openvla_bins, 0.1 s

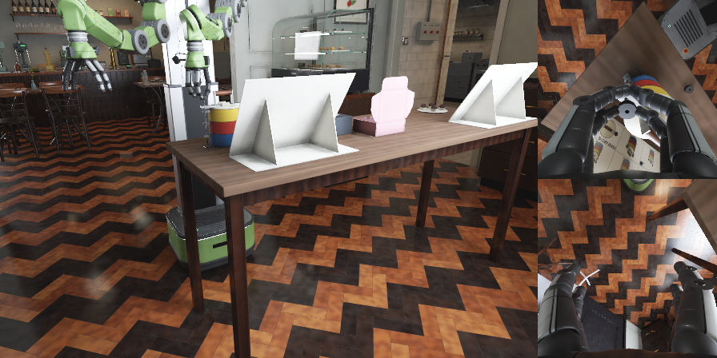R -638 -321 1226, 2 94 34, 97 6 -22, 126, tips 18 -74 147, 18 74 147, -18 74 147, -18 -74 147. L -254 -306 1272, 2 94 34, 27 -34 90, 0, tips 18 8 142, 18 -3 141, -18 -19 146, -18 19 146. Base. Camera 1160, -2 -94 -34

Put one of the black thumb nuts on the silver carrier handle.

128 128 128 128 128 128 255 128 128 128 128 128 128 128 128 128 128 128 128 128 130 129 128 128 128 0 128 128 128 128 127 128 128 128 128 128 129 128 128 128 128
